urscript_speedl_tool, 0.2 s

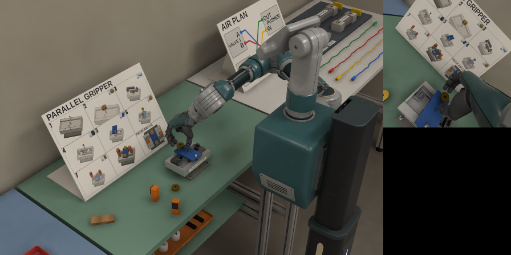R -42 1083 1407, 1 100 1, -88 1 47, 34, tips 15 22 124, 24 71 125, 6 71 125, -10 41 62, -22 40 56. Base. Camera 1162, 0 59 81, 100 0 0

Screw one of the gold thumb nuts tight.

speedl(in_tool([-0.001, -0.004, 0.000, -0.01, -0.03, -1.81]), a=5)
rq_move(166)
set_thumb([0.000, 0.000, 0.000])
set_index([0.000, 0.000, 0.000])
set_middle([0.000, 0.000, 0.000])
set_ring([0.000, 0.000, 0.005])
set_little([0.005, -0.009, 0.016])
set_base([0.000, 0.000, 0.00])
